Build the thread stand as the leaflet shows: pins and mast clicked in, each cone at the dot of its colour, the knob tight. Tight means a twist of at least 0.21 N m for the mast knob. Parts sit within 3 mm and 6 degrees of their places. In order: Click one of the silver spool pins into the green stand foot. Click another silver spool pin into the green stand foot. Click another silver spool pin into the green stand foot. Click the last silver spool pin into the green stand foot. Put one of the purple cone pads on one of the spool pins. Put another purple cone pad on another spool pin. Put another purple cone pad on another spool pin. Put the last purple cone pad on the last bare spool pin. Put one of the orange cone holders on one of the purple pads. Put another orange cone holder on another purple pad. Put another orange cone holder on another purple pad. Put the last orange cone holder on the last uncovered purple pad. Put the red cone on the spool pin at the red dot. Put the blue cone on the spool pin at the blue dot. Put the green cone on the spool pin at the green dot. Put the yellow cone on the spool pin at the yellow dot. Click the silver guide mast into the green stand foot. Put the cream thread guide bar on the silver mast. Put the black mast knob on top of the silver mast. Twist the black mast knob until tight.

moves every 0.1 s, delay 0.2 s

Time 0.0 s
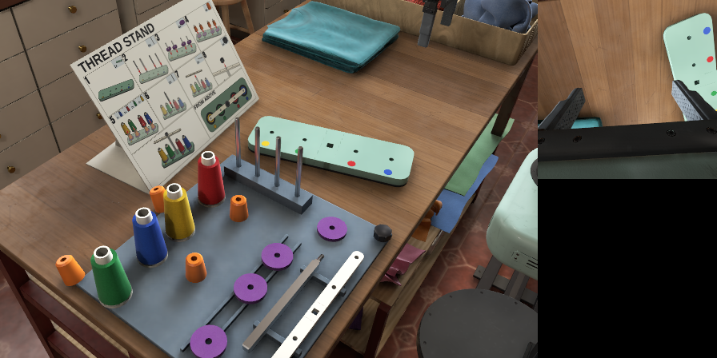C542 R589628506500600500442500419110e650537447

hold
R496500498
R490499494500501500500
R480498488500502500500
R469496482500502500500
R460496478500503500500
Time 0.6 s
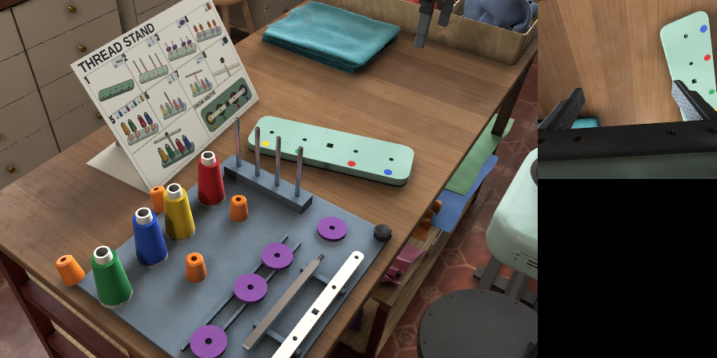C542 R586627504500600500441500419110e649537447

R455497475500504500500
R453499473500504500500
R453501473500503500500
R453503474500503501500
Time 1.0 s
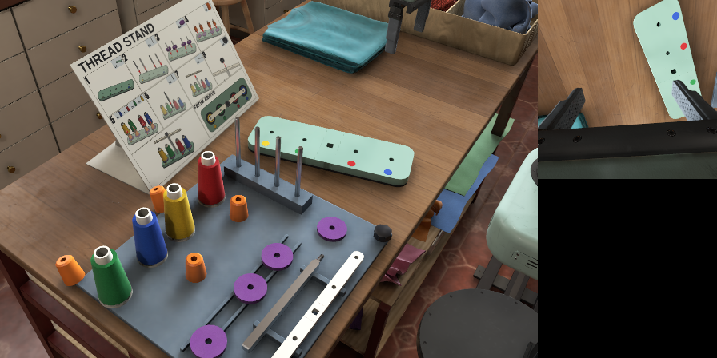C542 R568626493500600500437500422110e643537449

R453505474500504501460
R454506474500504500460
R454507474499504500460
R454509474499503501460
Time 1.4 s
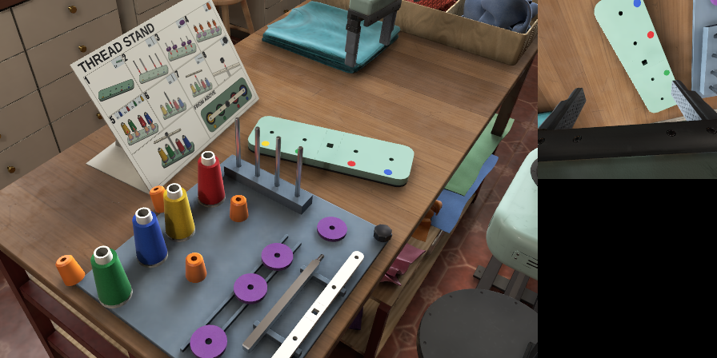C542 R548627481500600501433501426092e630540451

R454511474500503501466
R455513474500504501500
R455515475500504500500
R455516475500503500500
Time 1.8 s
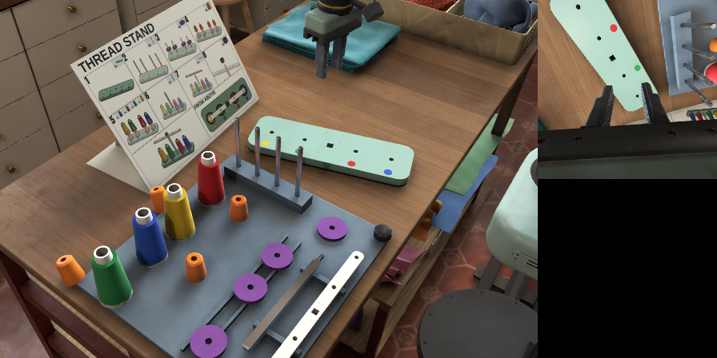C542 R528631469500600500429500430034e615546452

R455517475500503501500
R458517476500503501500
R461518478500503501500
R469515483500503501500
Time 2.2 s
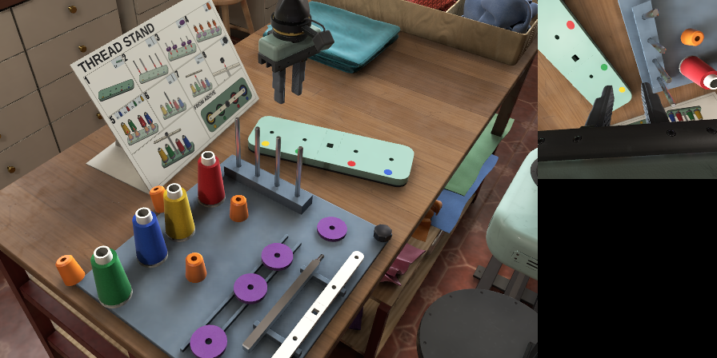C542 R509638457500600500425500434034e598556450

R480510489
R490505495
R496502498
hold
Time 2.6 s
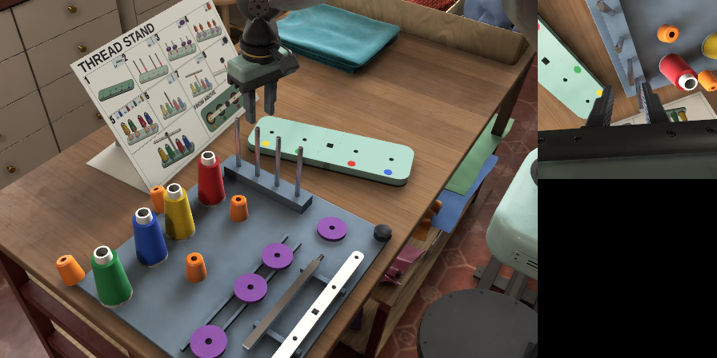C542 R497644451500600500423500436034e586566447

hold
R500501500
R500505500
R500512500
R500523500500501499500
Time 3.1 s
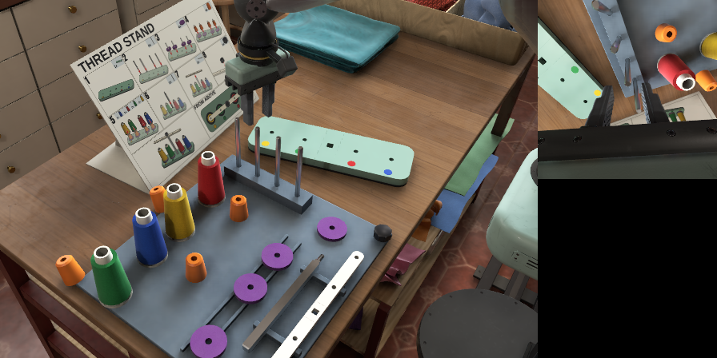C542 R497644450500600500423500436034e585567447

R500530500
R500528500
R500521500
R500514500
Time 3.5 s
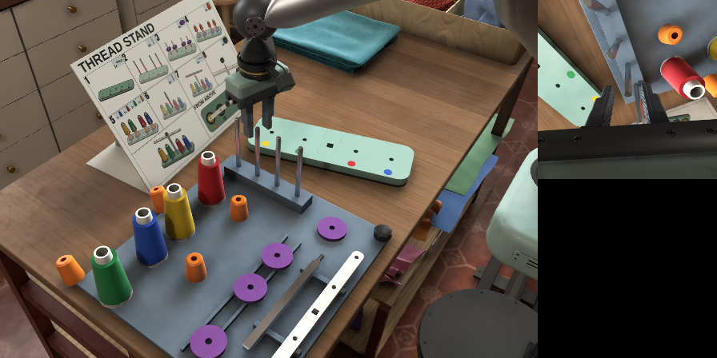C542 R497653450501600500422500437034e583570447

R500508500
R500504500
hold
R500501500
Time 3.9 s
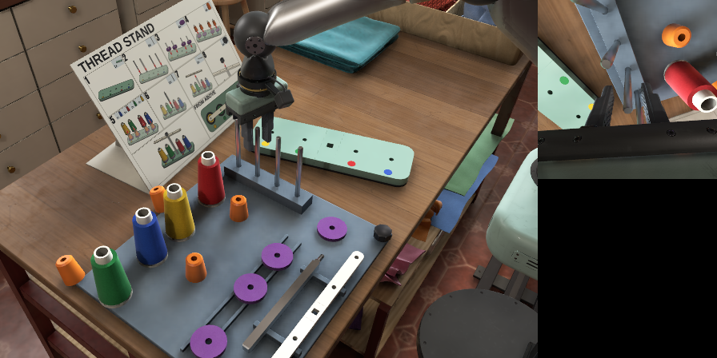C542 R497660450501600500422500437034e582571447

R500500500500500500466
hold
hold
hold
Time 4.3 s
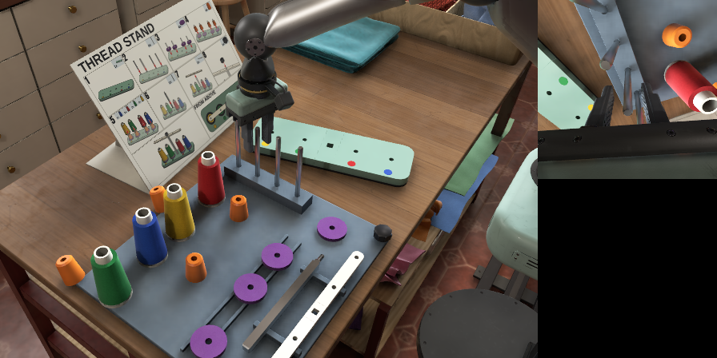C542 R497661450501600500423500437032e581572447

R500499500
R500495500
R500489500
R500481500
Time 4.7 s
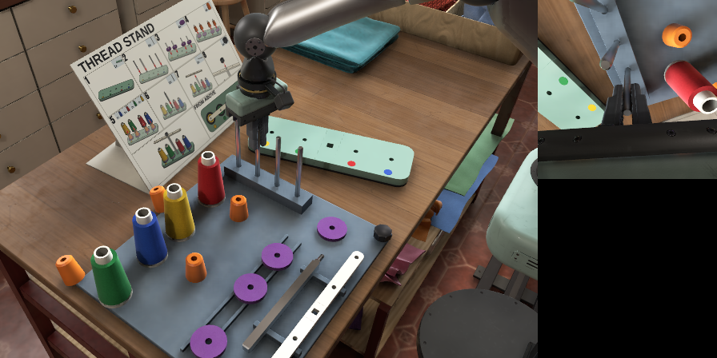C542 R497661450501600500422500437009e581572447

R500475500
R500478500
R500486500
R500493500
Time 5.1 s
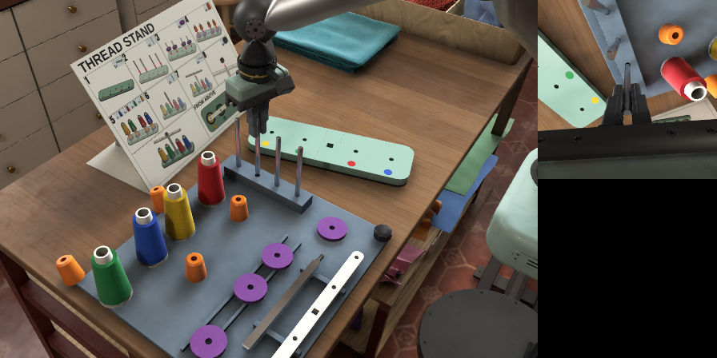C542 R497652450500600500422500437009e583569447

hold
hold
hold
R506498501
R514494503
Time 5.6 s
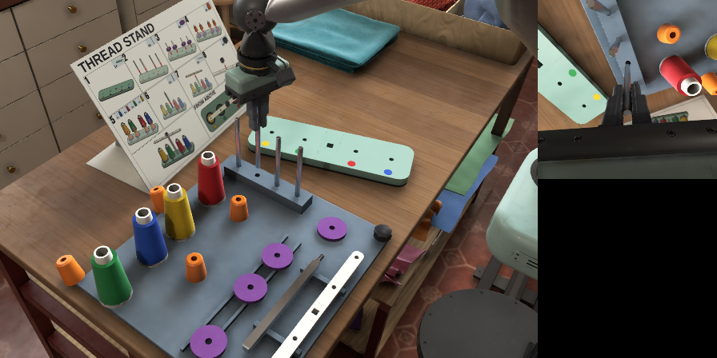C542 R497649450501600500423500437009e584568447

R528489506
R540488509
R549491510500500500500
R553496511
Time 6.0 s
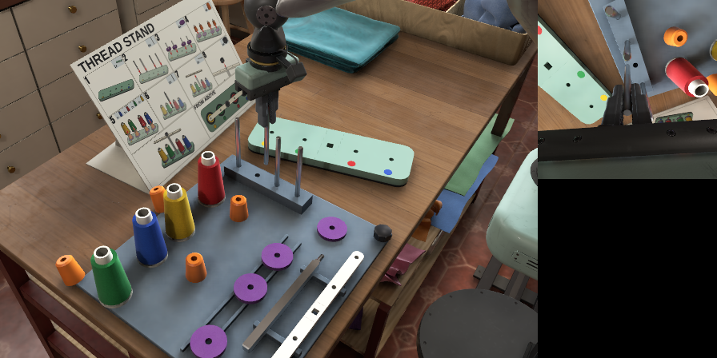C542 R503647452500600500423500437009e590563447

R554499511
R554501512
R554502512
R554504512
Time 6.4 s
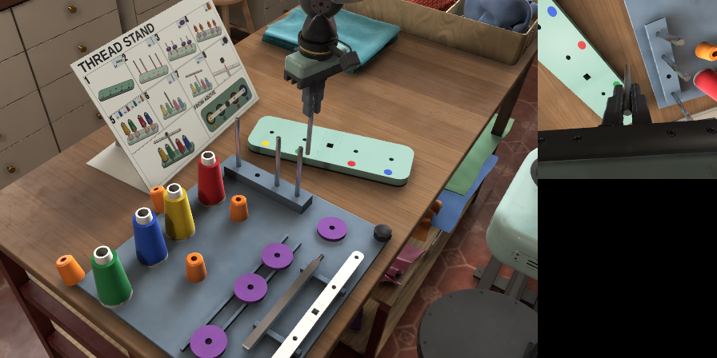C542 R525645457500600500423500437009e608549448

R553506511
R552508511
R550510511
R545511510
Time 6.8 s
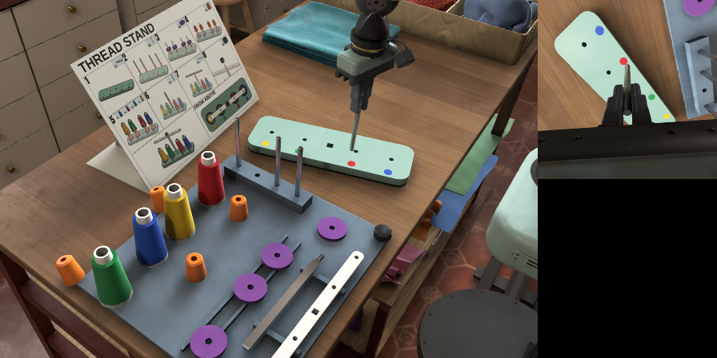C542 R549647463500600500423500437009e625541448

R533508507
R520505504
R509503502
hold
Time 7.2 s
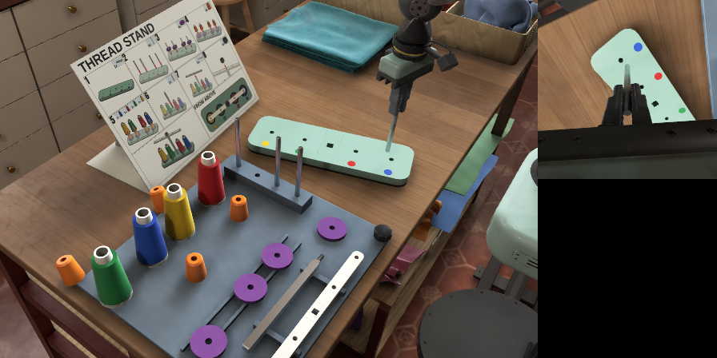C542 R568651467500600500423500437009e637538446

hold
hold
R500503500
R500507500
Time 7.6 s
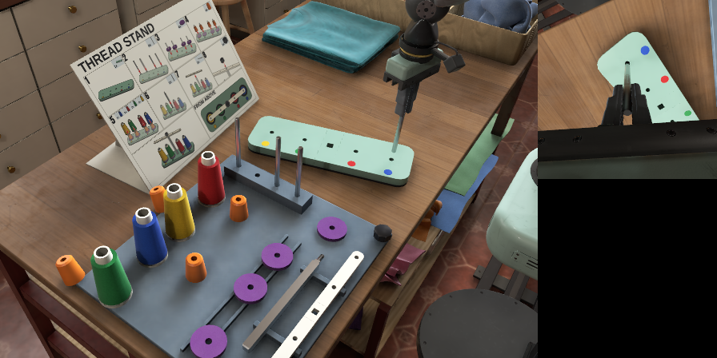C542 R570652468500600500423500437009e639538446

R499508501
R499508501
R500508500
R500508500
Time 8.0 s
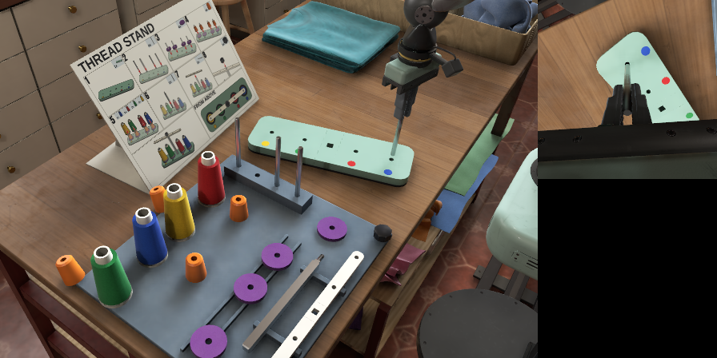C542 R570654468500600500423500437009e637538447

R500509500
R500510500
R500511500
R500512500
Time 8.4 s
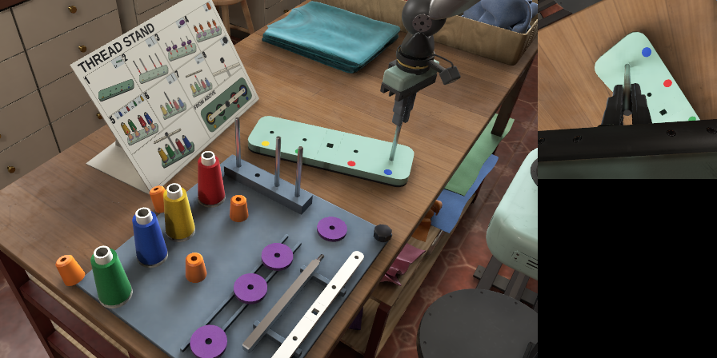C542 R570658468500600500423500437009e634539448

R500512500
R500511500
hold
hold
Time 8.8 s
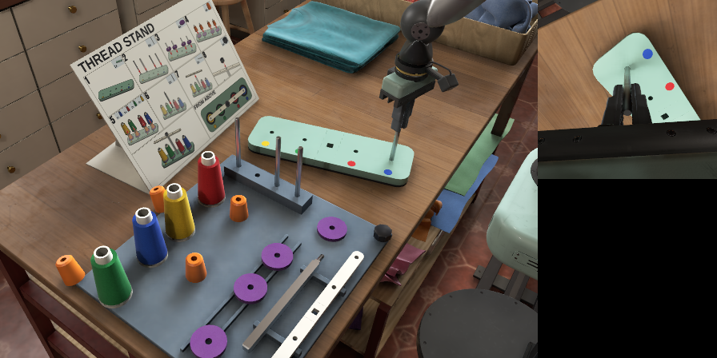C542 R570662468500600500423500437009e631540449

R500505500
R500503500
R501501499
R501499500
R500498500
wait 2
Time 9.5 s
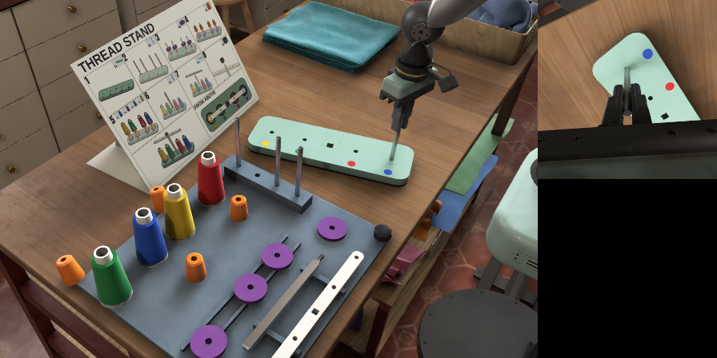C542 R570662468500600500423500437009e632540448

R500498499500500500525
hold
hold
hold
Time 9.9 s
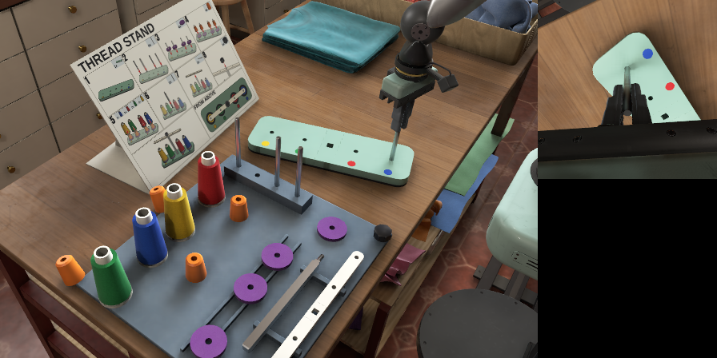C542 R570662468500600500423500437020e632540448

R500499501
R500493501
R500485500
R500471499
R498460498
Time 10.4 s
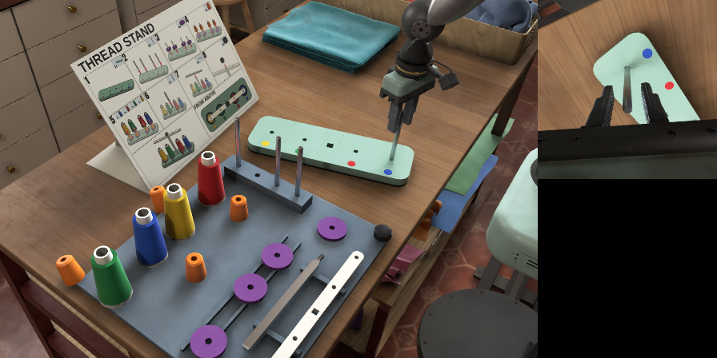C542 R570660468500600500423500437034e633539448

R493461496500501500500
R486470492500502500500
R474482485499503500500
R463491479499505500500
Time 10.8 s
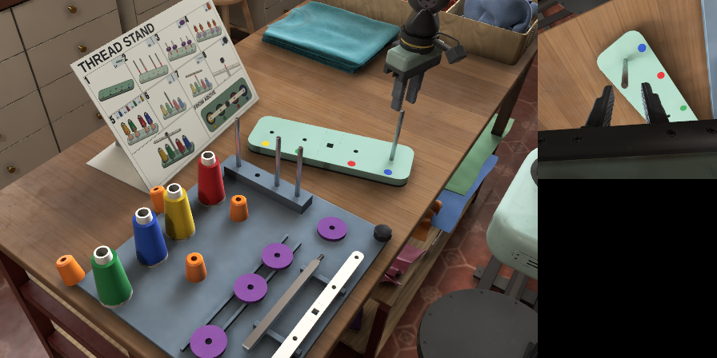C542 R569645467500600500422500437034e642537445

R456496475500506499500
R453498473500506500500
R452500472500507500500
R452500473500507500500
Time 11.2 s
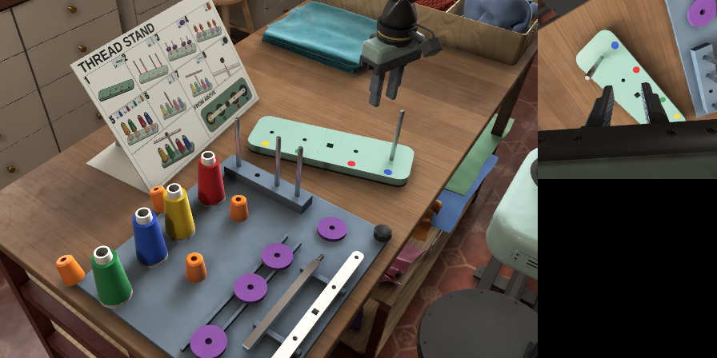C542 R554639458500600500418500443034e633539445

R452500472500506501500
R453501473500506501500
R458505476500506501500
R466510480500505501500
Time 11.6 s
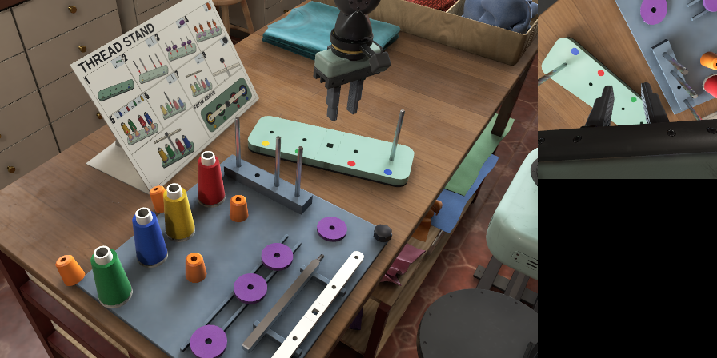C542 R533639446500600500413500451034e616545445

R478512487500503501500
R487513493500502500500
R495508498
hold
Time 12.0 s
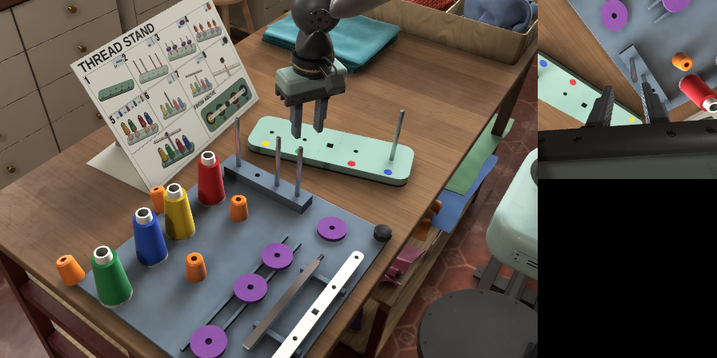C542 R519643436500600500409500458034e603552442

hold
hold
R500505500
R499512500
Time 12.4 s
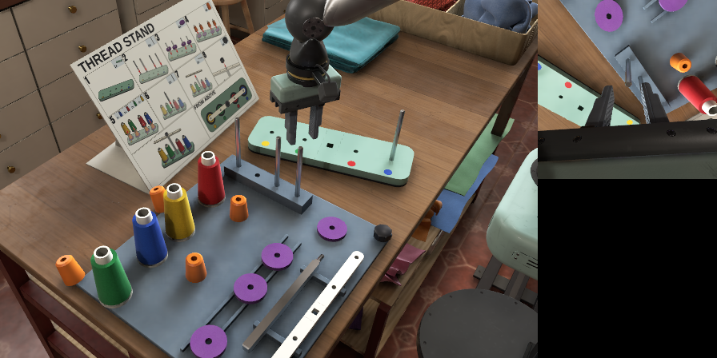C542 R517645436500600500409500459034e601553442

R499523500
R499530500
R500528500
R500520500
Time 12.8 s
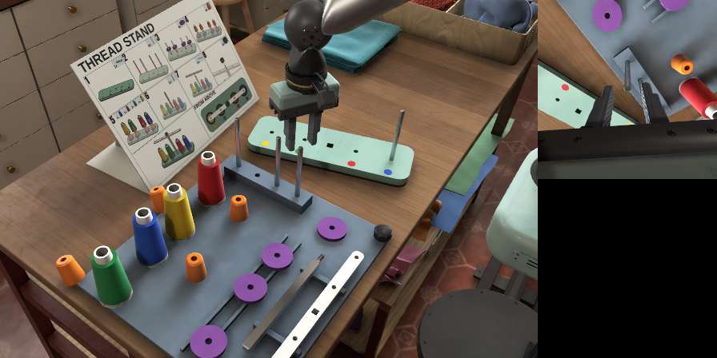C542 R517650436500600500409500459034e599554442

R500513500
R500508500
R500504500
R500502500
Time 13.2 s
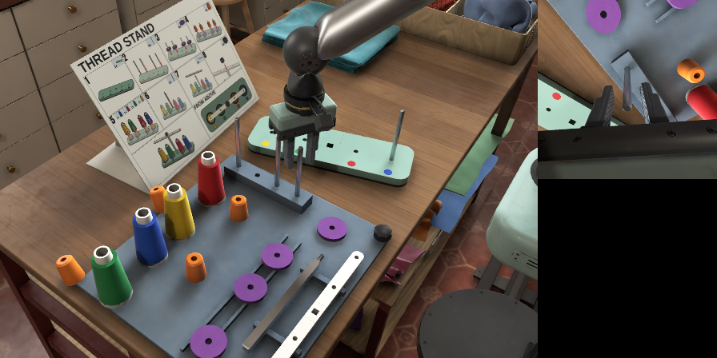C542 R517660436500600500409500459034e596557442

hold
hold
R500500500500500501466
hold
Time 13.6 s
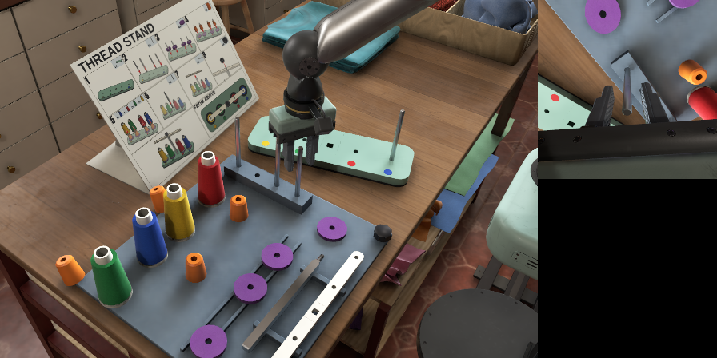C542 R517661436500600500409500459034e595558442

hold
hold
R500499500
R500495500
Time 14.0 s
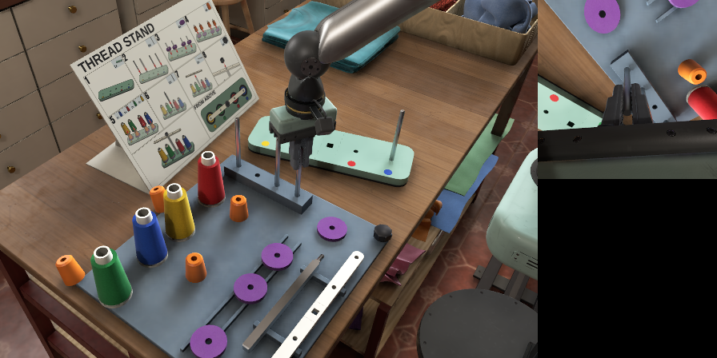C542 R517661436499600500409499459009e596557442

R500489500
R500481500
R500475500
R500479500
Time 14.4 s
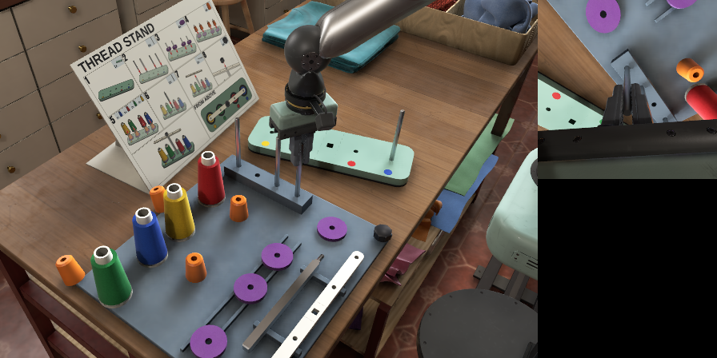C542 R517658436499600500409499459009e596557442

R500486500
R500493500
hold
hold
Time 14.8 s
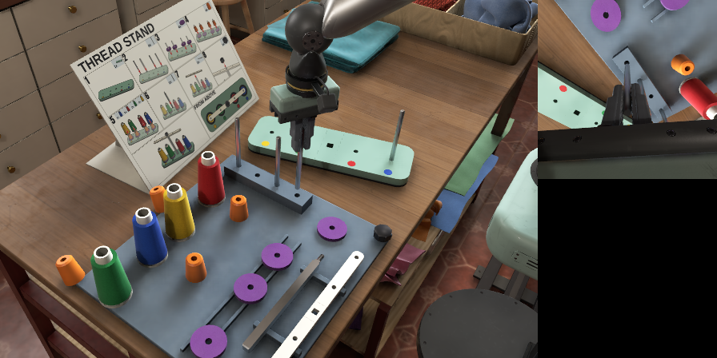C542 R517649436499600500409499459009e600554442

hold
R505499505
R511497512
R520494522
R528494530500500499500
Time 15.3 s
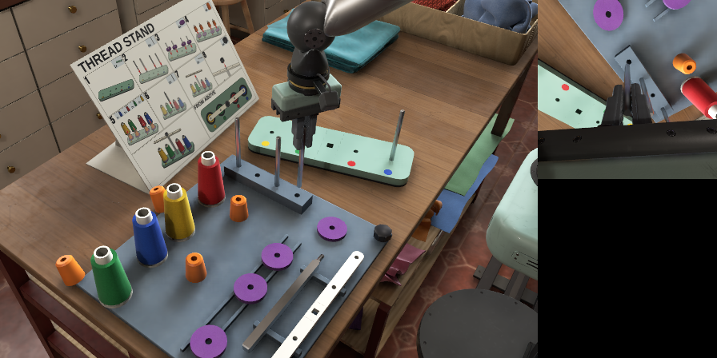C542 R518649437499600500409499459009e600554442

R534495536
R536498539
R537501540
R537504539
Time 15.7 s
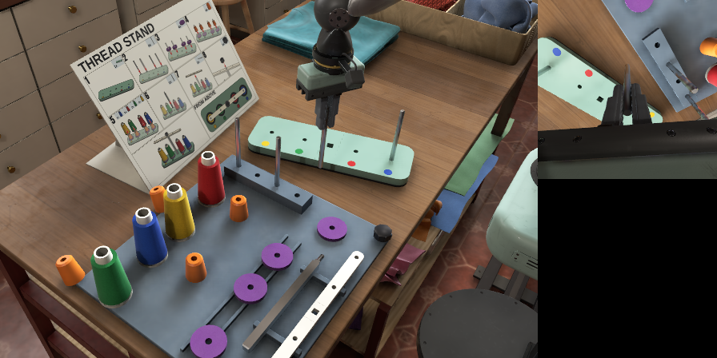C542 R531647451500600500409500459009e610548446

R535507537
R531509533
R522508524
R514505515
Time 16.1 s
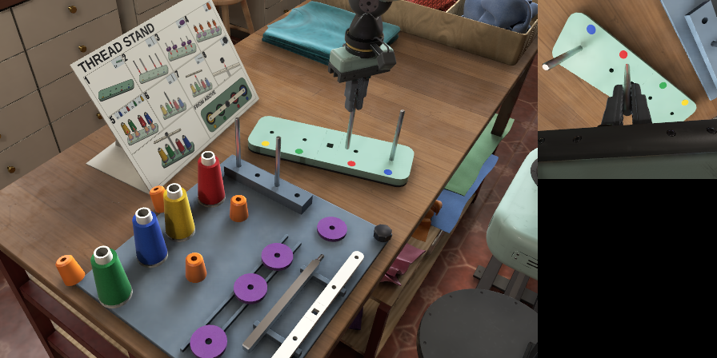C542 R546649468500600500409500459009e620543450

R506503507
hold
hold
R500500499
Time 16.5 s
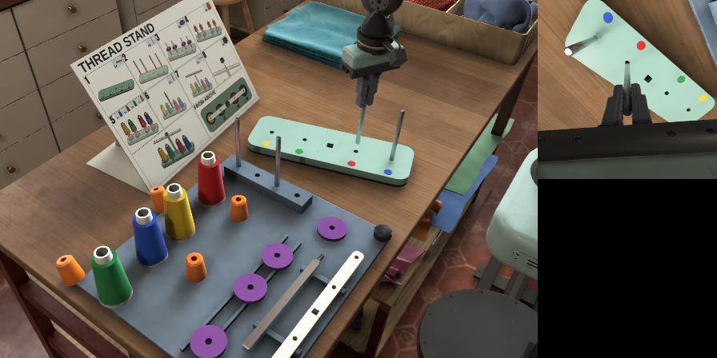C542 R551651474500600500409500459009e623543452

hold
R500503500
R500507500
R500509500
R500508500
R500508500
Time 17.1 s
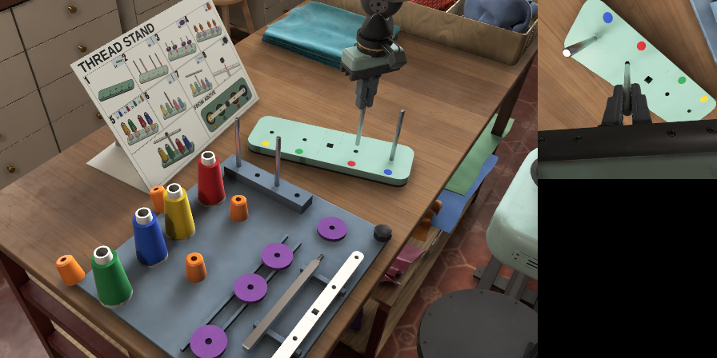C542 R551653474500600500409500459009e622543452

R500508500
R500509500
R500510500
R500511500
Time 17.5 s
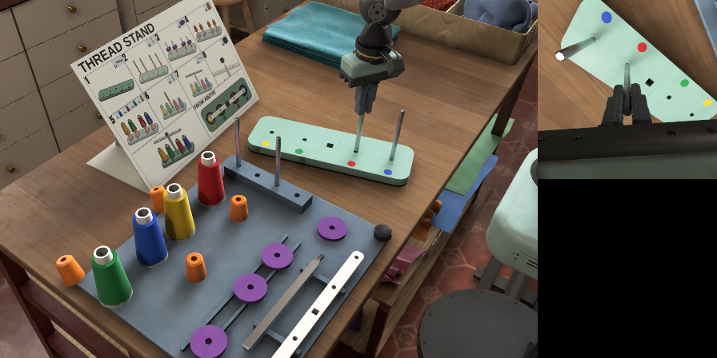C542 R551657474500600500409500459009e620544452

R500511500
R500511500
R500511500
R500510500
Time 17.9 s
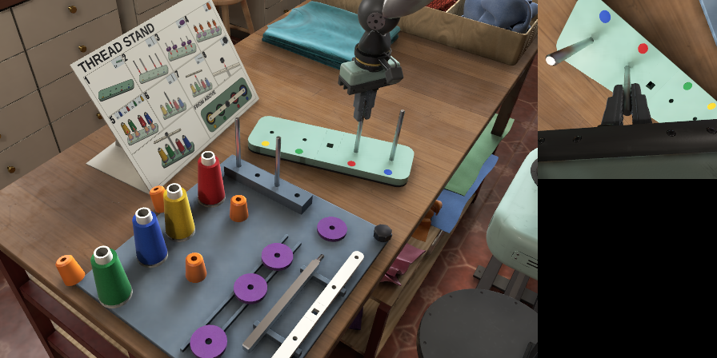C542 R551661474500600500409500459009e618545453

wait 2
R500505500
R500503500
R500500500
R500498500
hold
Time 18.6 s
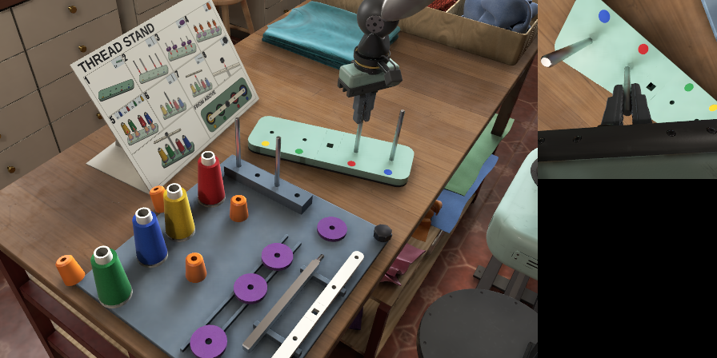C542 R551662474500600500409500459009e617545453

hold
R500498500500500500525
hold
hold
hold
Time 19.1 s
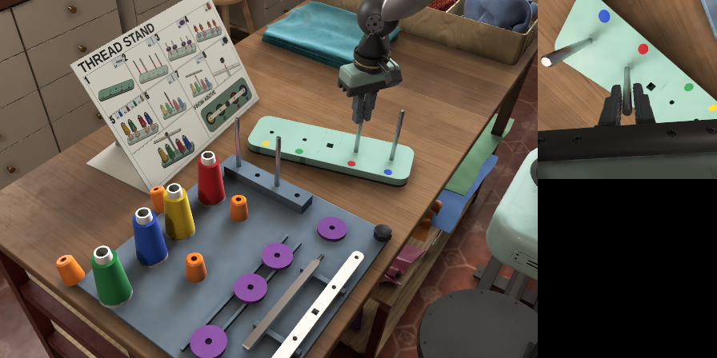C542 R551661474500600500409500459030e617545453

R500497500
R500490500
R499479499
R496468499
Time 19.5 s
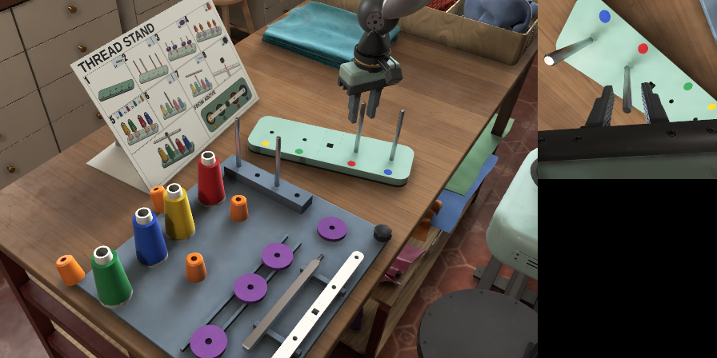C542 R551660474500600500409500459034e618545453

R490466497500501500500
R481472496500502500500
R470480493500503500500
R458487490500505500500
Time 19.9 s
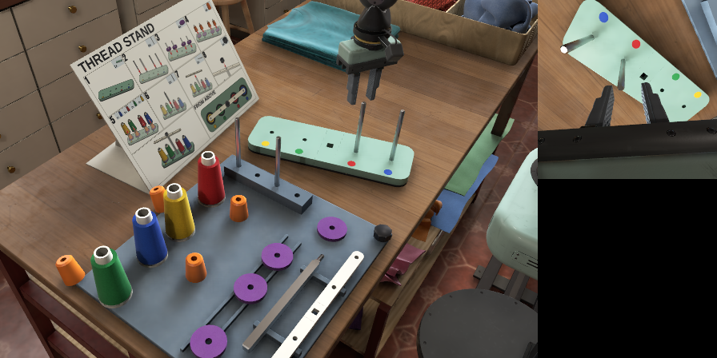C542 R548647473500600500408500460034e623543451

R451491488500506500500
R449494488500506500500
R448496488500506500500
R448499488500506500500
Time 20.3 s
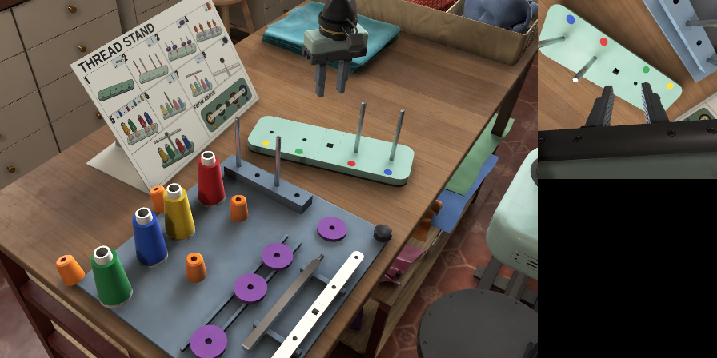C542 R529641469500600500406500467034e613547451

R448502488500506501500
R449504488500506501500
R451506488500506501500
R453508489500505501500
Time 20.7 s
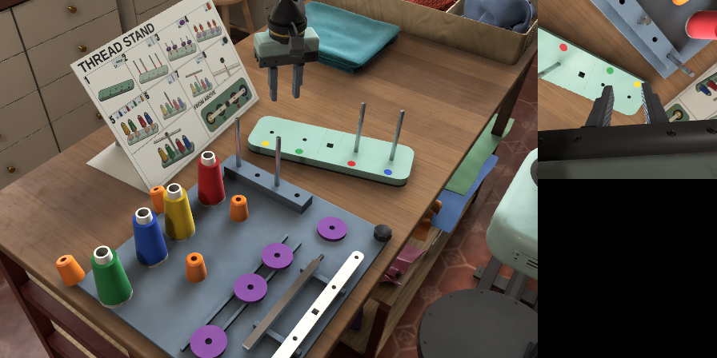C542 R507641463500600500403500476034e595558451

R462508491500504501500
R475506494500503500500
R487503498
R495501500
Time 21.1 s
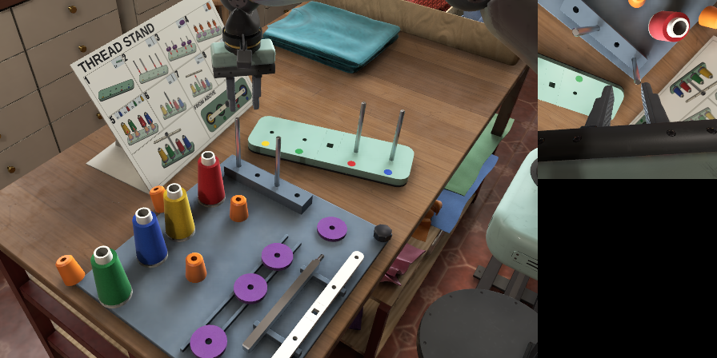C542 R489644458500600500401500483034e579575449

hold
hold
hold
R499506500
R499513499
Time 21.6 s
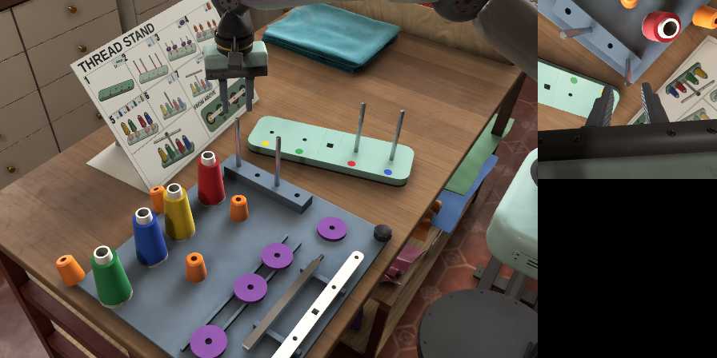C542 R487644457500600500401500483034e576579449

R500523499
R500529500
R500528501
R500521500500500501500
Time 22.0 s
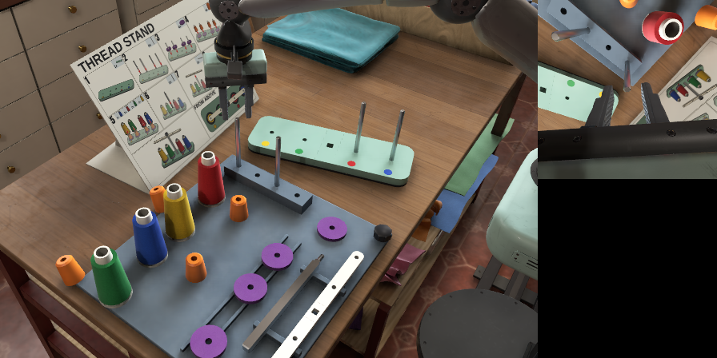C542 R486650457500600500401500483034e575580449

R500513500
R500508500
R500504500
R500502500
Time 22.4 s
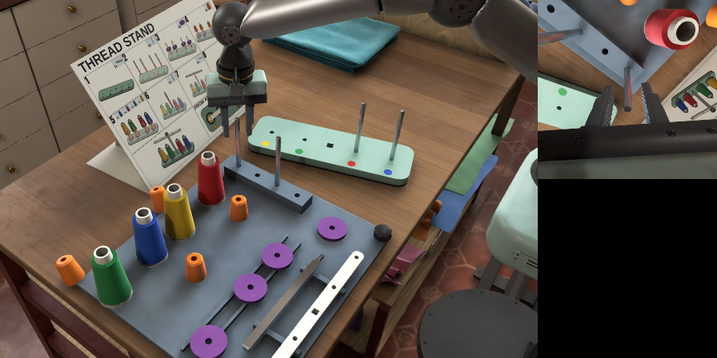C542 R486660457499600500401499483034e574582449

R500501500500500500466
hold
hold
hold
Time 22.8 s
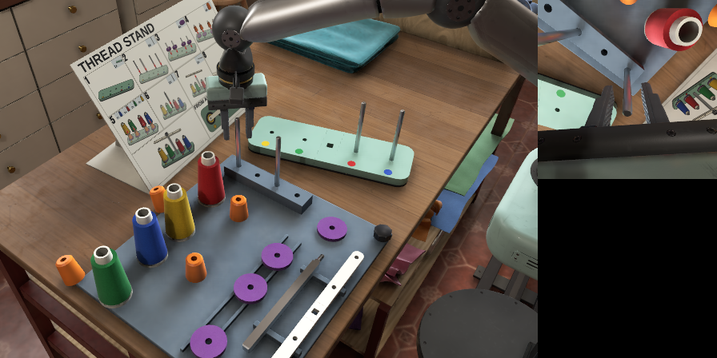C542 R486661457500600500401500483022e574582449

R500499500
R500495500
R500489500
R500480500
R500475500
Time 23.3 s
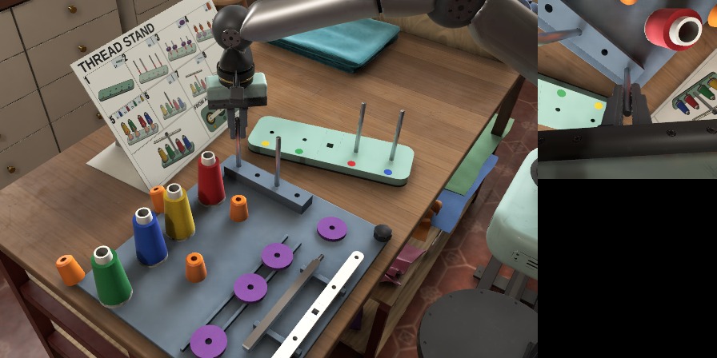C542 R486660457500600500401500483009e574582449

R500478500
R500486500
R500494500
R500498500
